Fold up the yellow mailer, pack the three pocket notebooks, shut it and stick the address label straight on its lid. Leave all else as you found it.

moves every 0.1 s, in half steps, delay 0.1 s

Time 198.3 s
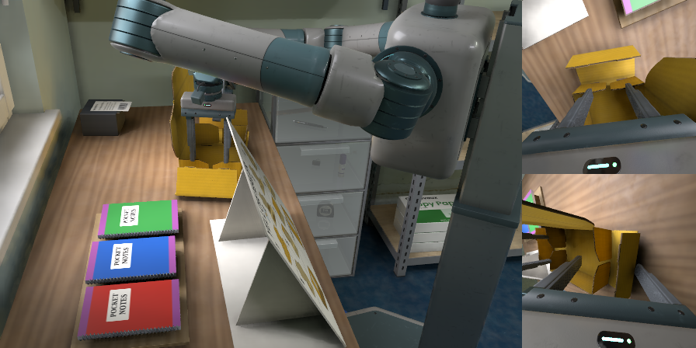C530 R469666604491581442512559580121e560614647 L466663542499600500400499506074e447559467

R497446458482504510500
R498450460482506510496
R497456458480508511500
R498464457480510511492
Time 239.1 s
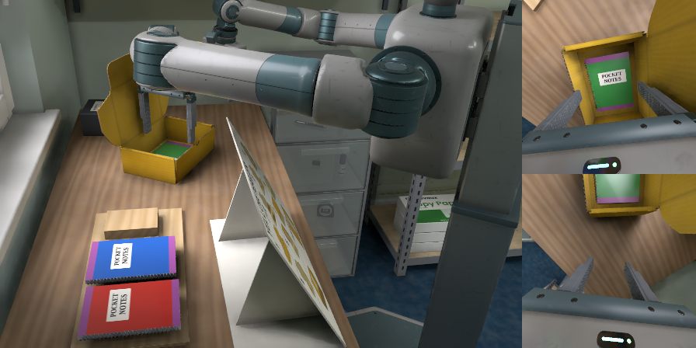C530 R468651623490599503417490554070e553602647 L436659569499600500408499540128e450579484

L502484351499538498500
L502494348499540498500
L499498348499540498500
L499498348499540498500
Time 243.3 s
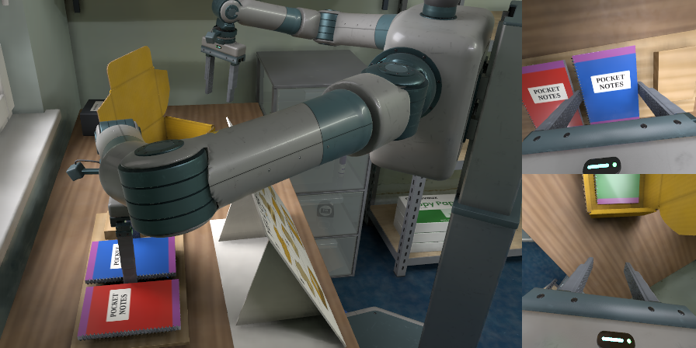C530 R467651622490599503417490554070e553602647 L434673452499600499485501599123e469583378

hold
L504496502
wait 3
L501466502
L501434504
L501402523501494502500e495464507
L504390546500488500500e479458525
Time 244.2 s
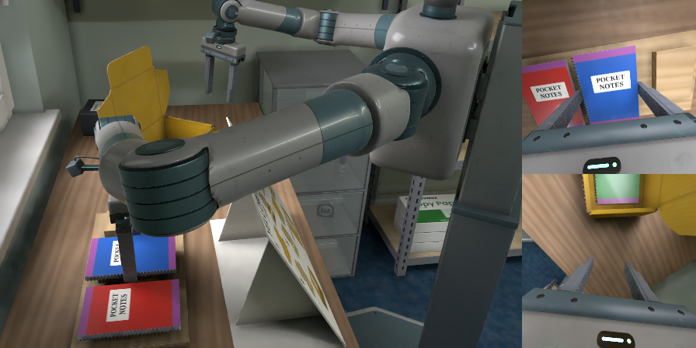C530 R467651622490599503417490554070e553602647 L434669453499600499485501599123e470582378

L503410586500478500500
L503444620500468500500
L504472640500462500500
L503488648500460500500
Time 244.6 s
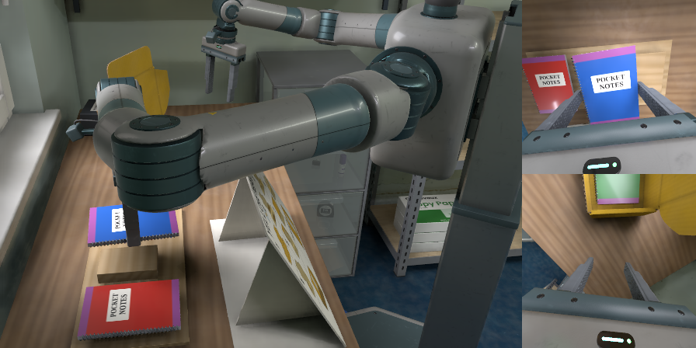C530 R468651622490599503417490554070e553602647 L435655463499600499475500597123e465576384

L503492651500458500500e426486636
L502492654501458502500e432486644
L503492658501458502500e439490649
L504492660501458502500e449490648
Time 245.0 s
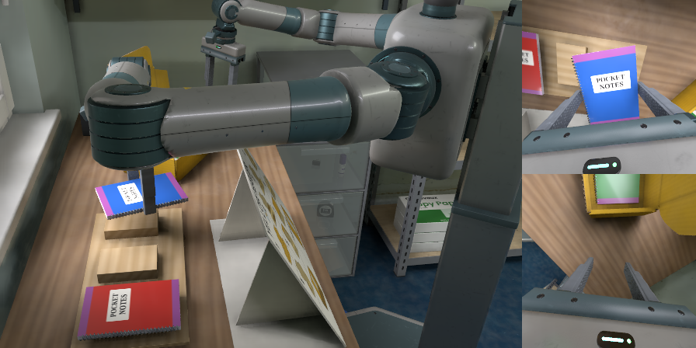C530 R467651622490599503417490554070e553602647 L434654486500600498454501589123e453574405

L506496661503458500500
L506498658503458500500
L505498657501458502500
L505500657501458502500
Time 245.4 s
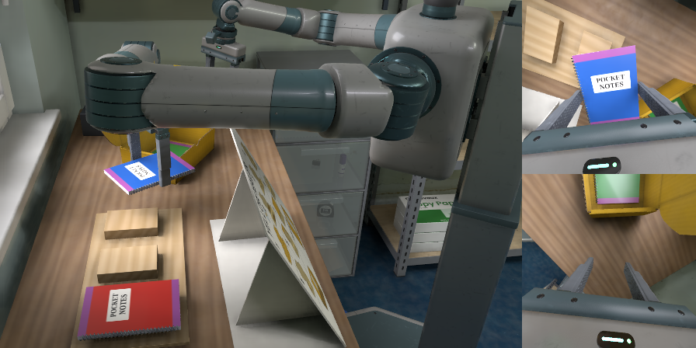C530 R467651622490599503417490554070e553602647 L435654511500600498435501576123e446573428

L506500658501458502500
L503498658503458503500e500504658
L505500657503460503500e509508659
L505504657503464503500e519508658
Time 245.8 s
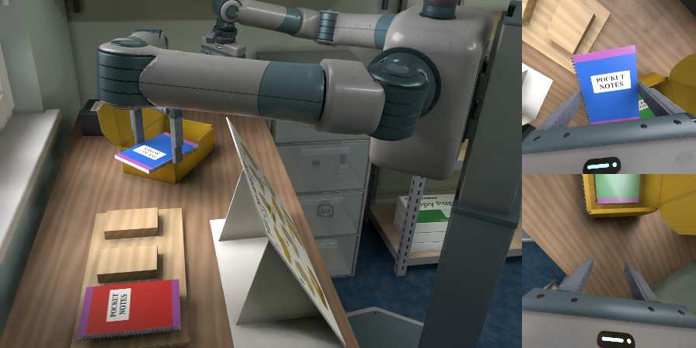C530 R467651622490599503417490554070e553602647 L436654539500600498417501556123e444573459

L505508654501470502500
L504512650501474502500
L503512632501480502500
L502512607503486503500
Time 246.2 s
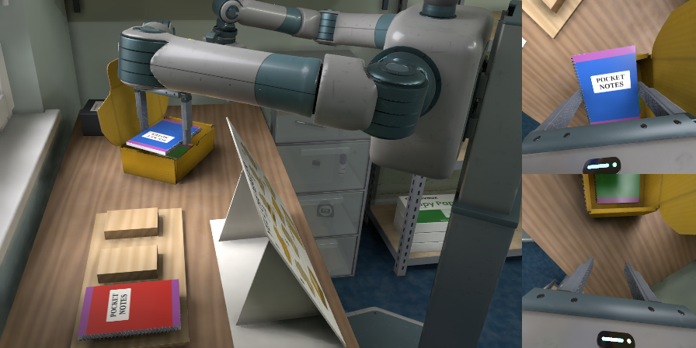C530 R468651622490599503417490554070e553602647 L436655560501600498410501543123e448575477

L501508567503492503500
L501502533
hold
hold
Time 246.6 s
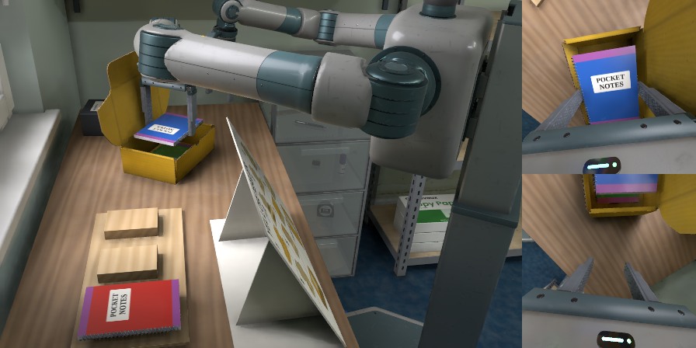C530 R468651623490599503417490554070e553602647 L437657574500600498407500537123e452577491

hold
hold
L500498497
hold
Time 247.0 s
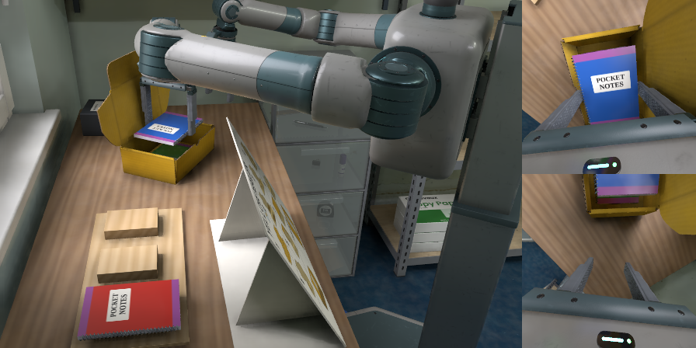C530 R468651623490599503417490554070e553602647 L437657575499600499407500537123e453577492

L499498496
L498498494
hold
L501498494
hold
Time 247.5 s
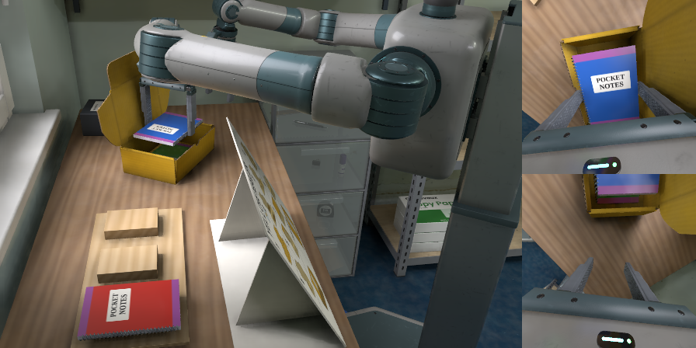C530 R468651623490599503417490554070e553602647 L436657575499600499407500537123e452578491

hold
hold
L501520494
L499542493502498499500
L498564491
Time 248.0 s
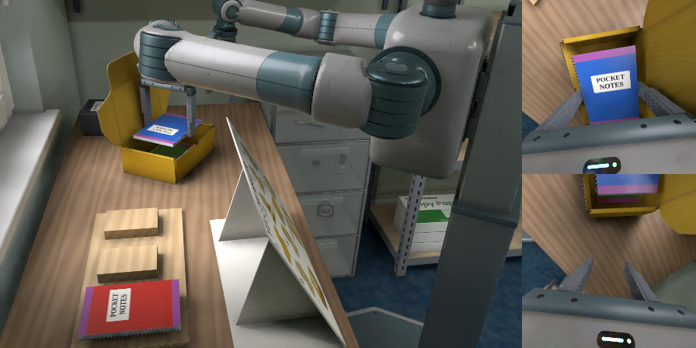C530 R468651623490599503417490554070e553602647 L436659574499600499407500537123e452578491

L498572491
L501574494
L500572497
L500558497
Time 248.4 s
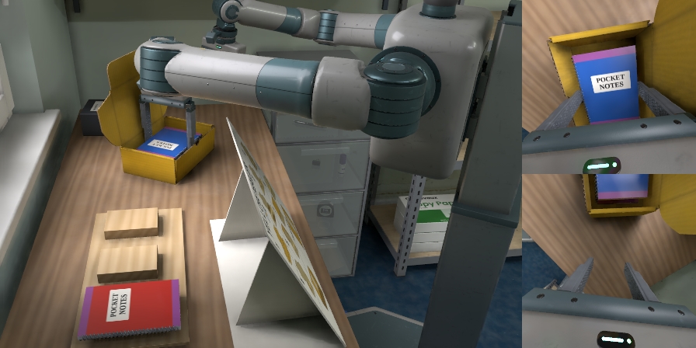C530 R468651623490599503417490554070e553602647 L436670573500600499407501536123e452584491

L500544497500500500515
hold
hold
hold
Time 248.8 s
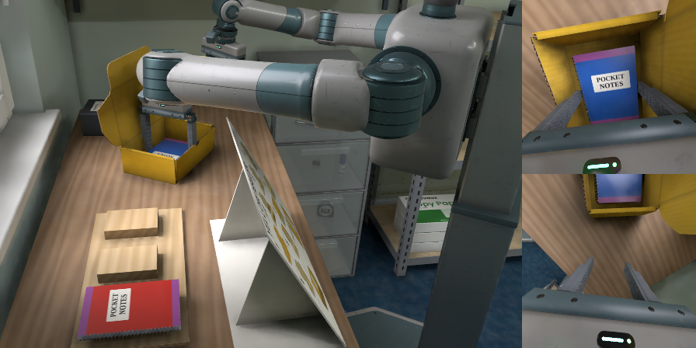C530 R468651623490599503417490554070e553602647 L436677573500600499407501536128e453589492

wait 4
L503498497
hold
hold
hold
L503468497
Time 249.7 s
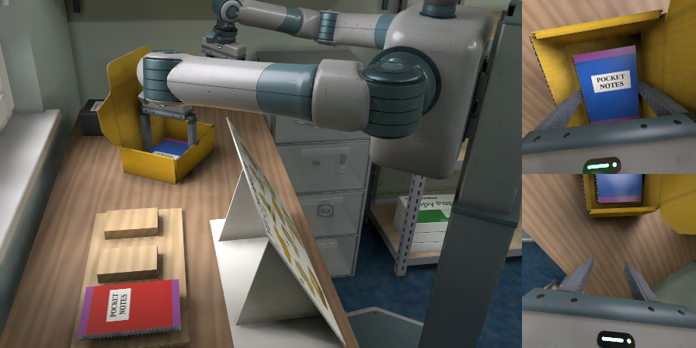C530 R468651623490599503417490554070e553602647 L436678573500600499407501536128e453590492

L503436495
L504398492500502500500
L506378482500504500500
L506388451500510500500
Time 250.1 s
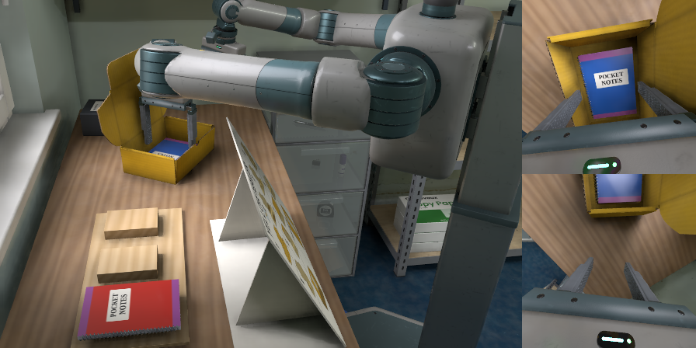C530 R468651623490599503417490554070e553602647 L436668573500600499407500537128e452585491

L506414412500518500500
L505448380500524500500
L503472363500528500500e468472370
L505488356499530498500
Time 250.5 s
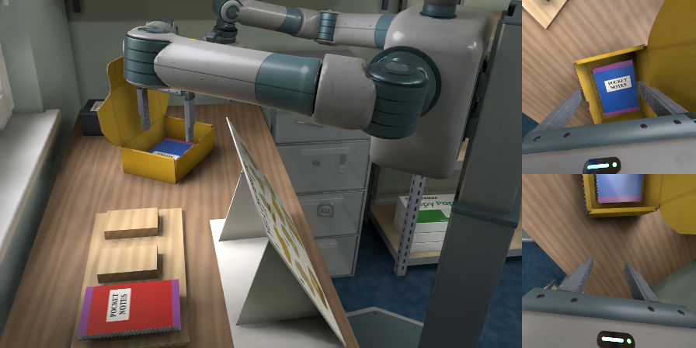C530 R468651622490599503417490554070e553602647 L436655560499600500411499545128e448576479

L510494352499530498500
L512496348499530498500
L511498346499530498500
L509500347499530498500
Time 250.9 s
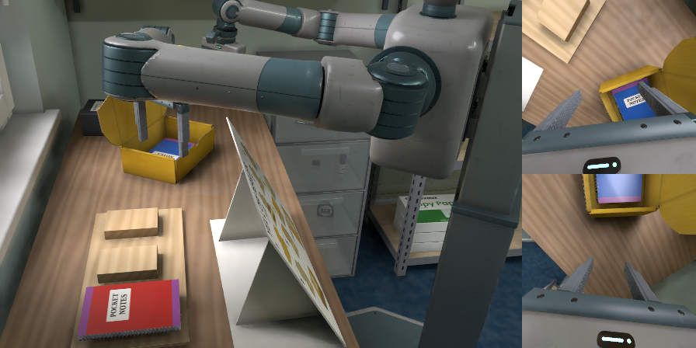C530 R468651622490599503417490554070e553602647 L437654538499600500419499559128e444573456

L508504349499532498500
L506506347499532498500
L505508346499530498500e526504359
L508508349499530498500
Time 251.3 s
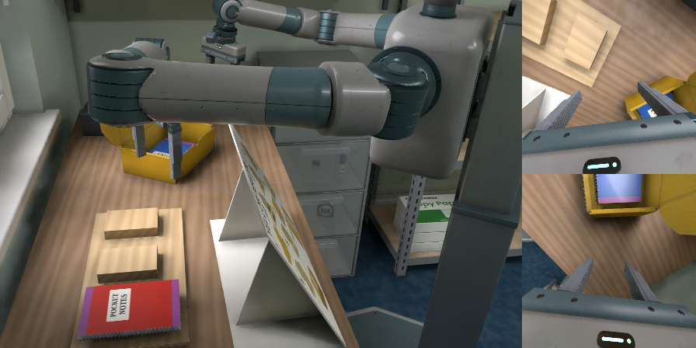C530 R467651622490599503417490554070e553602647 L438655514499600500431499572128e445574433

L510508352499530498500
L510508352499530498500
L509508350499530498500
L508508349497530500500
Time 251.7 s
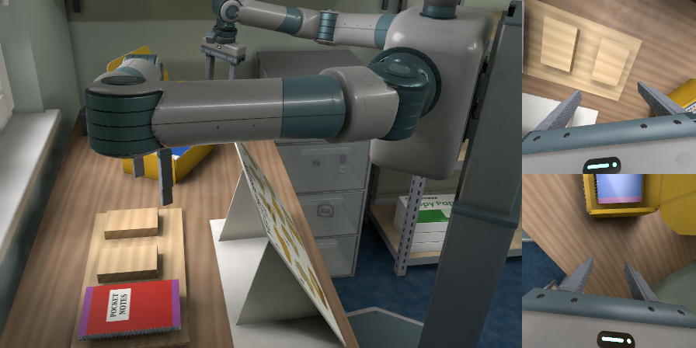C530 R467651622490599503417490554070e553602647 L438656491499600500443499582128e451575410

L510508349497530500500e570508375
L512508351497530500500
L511508353499530498500
L511508353499530498500
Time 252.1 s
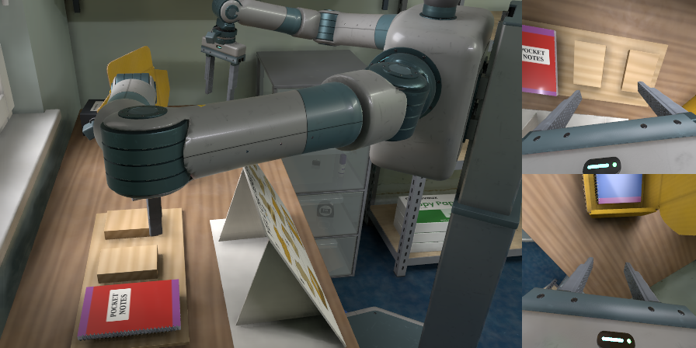C530 R467651622490599503417490554070e553602647 L439658467499600500458500591128e462576389

L511510353499530498500
L509510353498530501500
L504512354498528501500
L503520355498524501500
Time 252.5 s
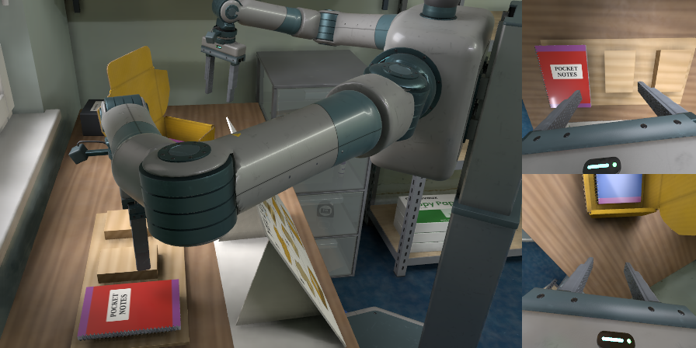C530 R467651622490599503417490554070e553602647 L440659445500600500473500596128e477580371

L502530361497520500500
L505536380
L508538406
L506526441500504500500
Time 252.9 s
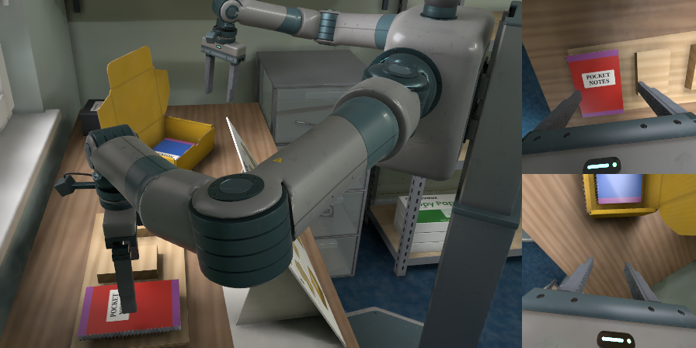C530 R467651622490599503417490554070e553602647 L440664424500600500483500599128e491583359

L506514469
L504504489
L503500497498500501500
hold
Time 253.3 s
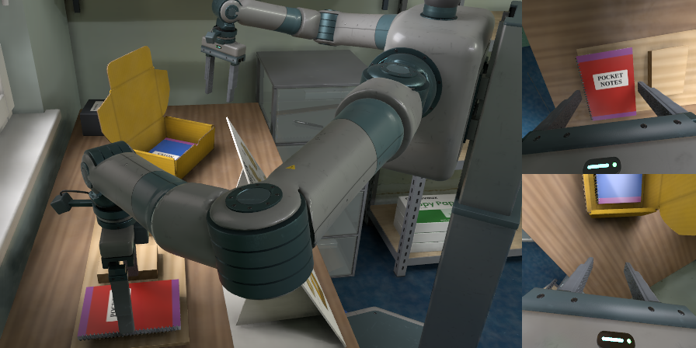C530 R467651622490599503417490554070e553602647 L440667418500600500485500599128e497584356

hold
L504500502
L506502501
L506508501
L506512501
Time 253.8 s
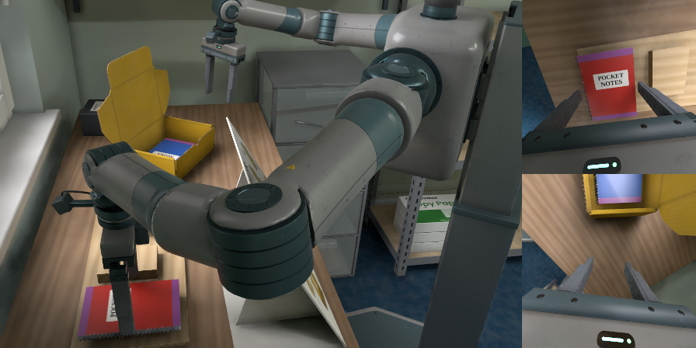C530 R467651622490599503417490554070e553602647 L441667418500600500484500599128e497584356

L504516499
L504518499
L504518499
L503516500
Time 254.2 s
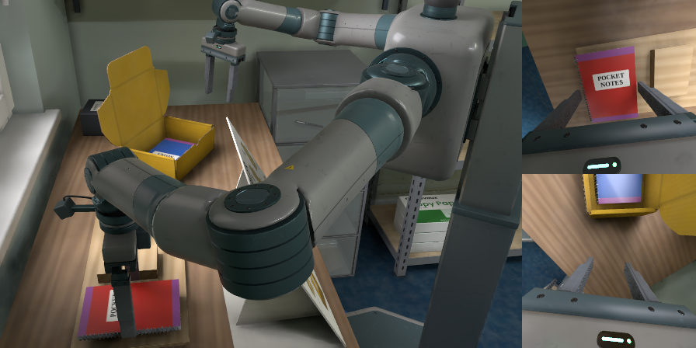C530 R467651622490599503417490554070e553602647 L441670418500600500484500599128e496584356

hold
hold
hold
L503498500500500500472
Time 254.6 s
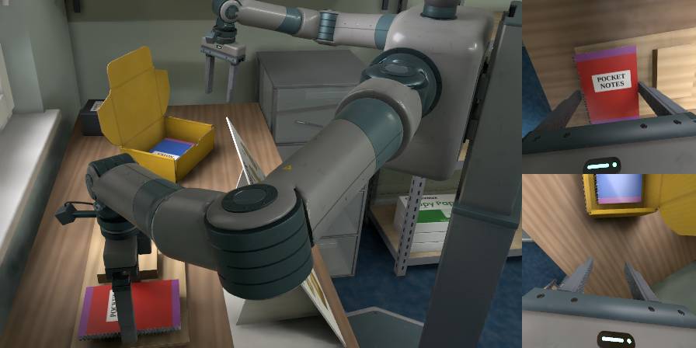C530 R467651622490599503417490554070e553602647 L441672418500600500484500599128e496585356

hold
hold
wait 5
L505498503
hold
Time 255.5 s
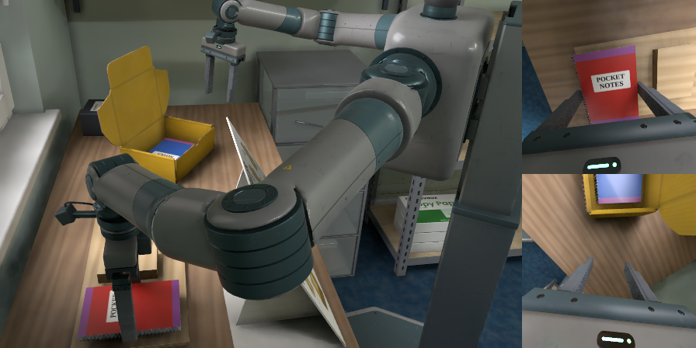C530 R467651622490599503417490554070e553602647 L441672418500600500484500599123e496585356

hold
hold
hold
L503468503
L502436506
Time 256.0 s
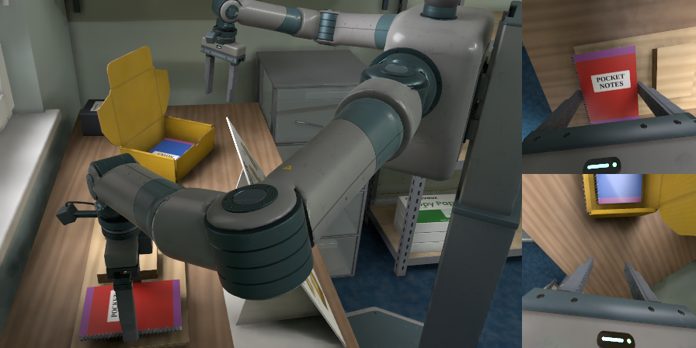C530 R467651622490599503417490554070e553602647 L441672418500600500484500599123e496584356

L501400523501496502500
L500386544498490501500
L499410581500482500500e441480536
Re496498498 L496444615500476500500e411472558
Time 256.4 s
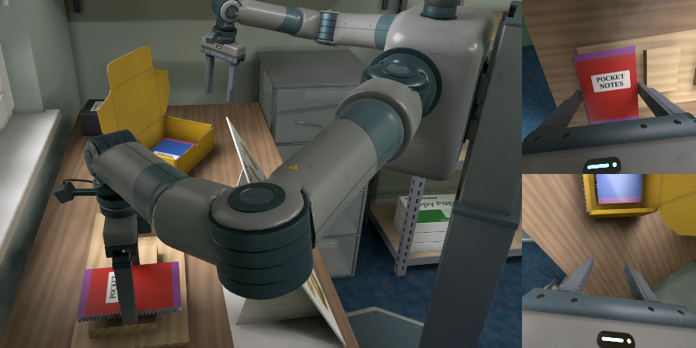C530 R467651622490599503417490554070e553602647 L441661421499600500482500598123e496584356

L494478640500472500500e390468580
L495492652500470500500e383474594
L498496655500468500500e385476603
L501496655501468502500e392478607
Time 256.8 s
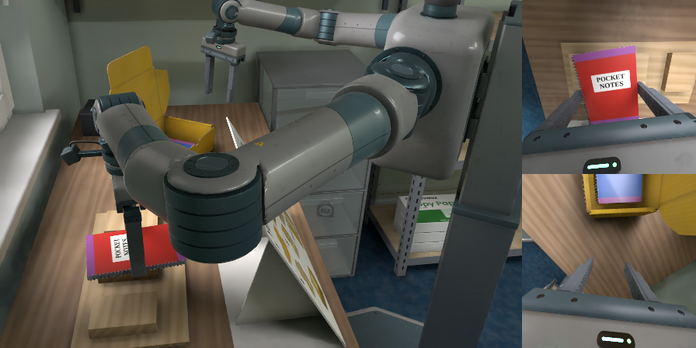C530 R467651622490599503417490554070e553602647 L440654440499600499469501595123e482579366

L499494653501468502500
L498494655503468500500
L496496656503468500500
L496498656503468500500
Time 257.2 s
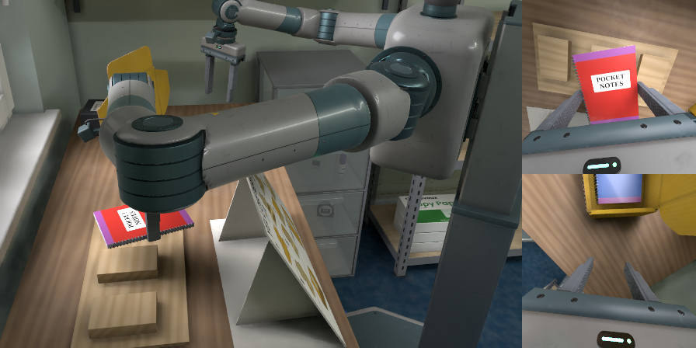C530 R467651622490599503417490554070e553602647 L440654464499600499453501588123e465576384

L496500656500468500500e421488646
L496498656501468502500e430488648
L496498656501468502500e438490655
L498496655501468502500e450492650
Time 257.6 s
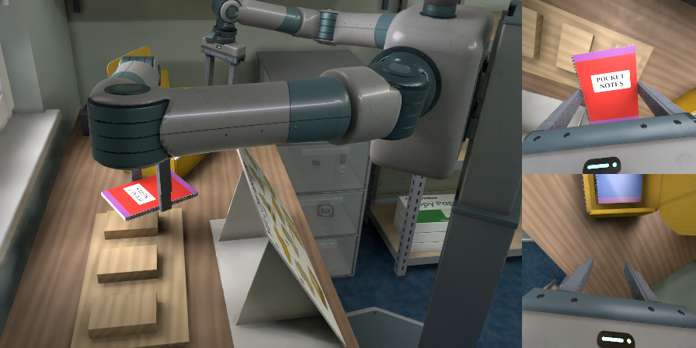C530 R467651622490599503417490554070e553602647 L439654488500600499438501578123e453574406

L499496653501468502500
L501496652501468502500
L498494655501468502500
L496494656501468502500
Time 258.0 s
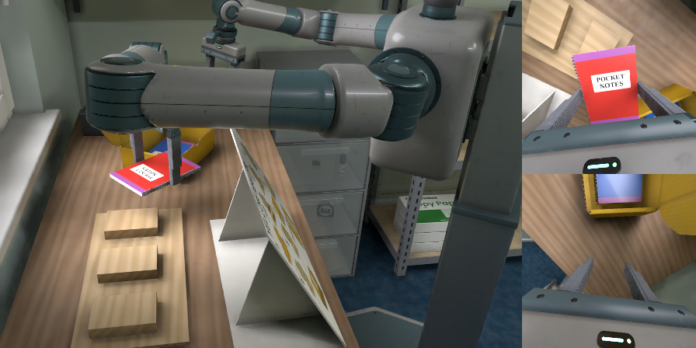C530 R467651622490599503417490554070e553602647 L438654512500600498425501566123e446573429

L496494656501468502500
L498494655501468502500
L499498653501470502500
L500502651503474503500e518508651
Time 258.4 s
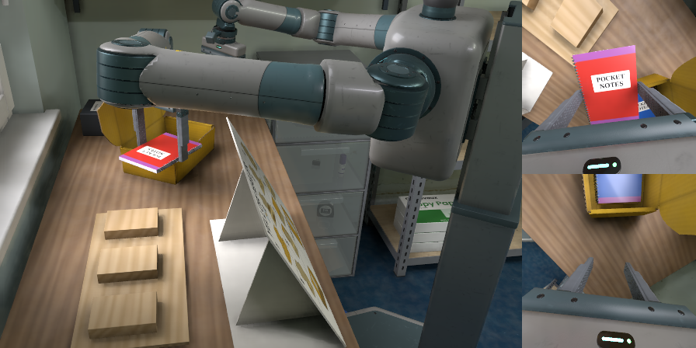C530 R467651622490599503417490554070e553602647 L438654537500600498414501552123e444574453

L498506649503478503500
L496510643503484503500
L495512626503488500500
L494510603
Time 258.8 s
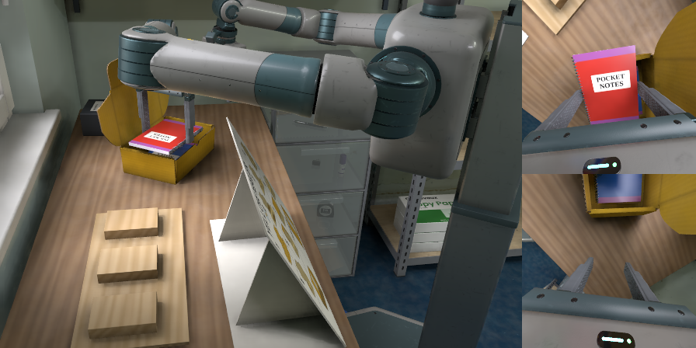C530 R468651622490599503417490554070e553602647 L437655563500600498408501539123e449576482

L495506566501496502500
hold
hold
hold
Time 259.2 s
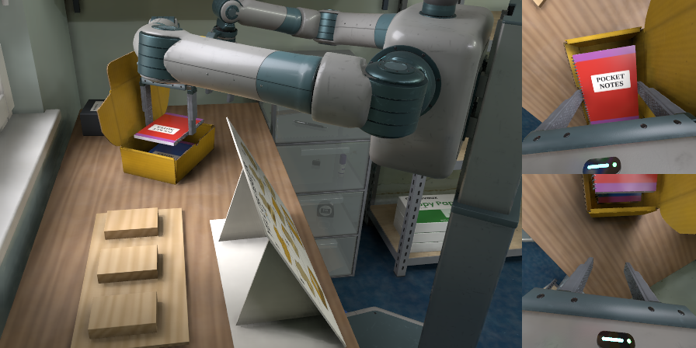C530 R468651623490599503417490554070e553602647 L437657574500600498407501537123e452578491

hold
hold
hold
hold
L501498494
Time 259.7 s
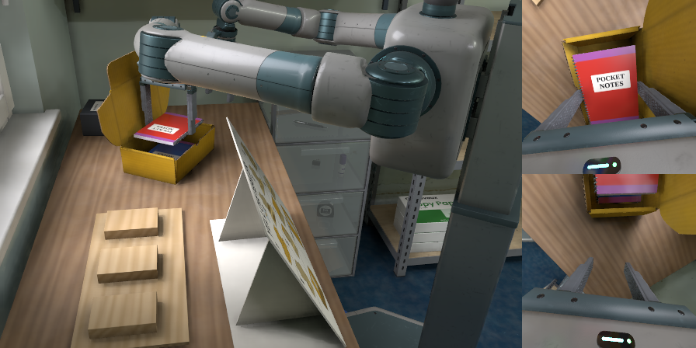C530 R468651623490599503417490554070e553602647 L437657574500600499407500537123e452578491

L499498493
hold
hold
hold
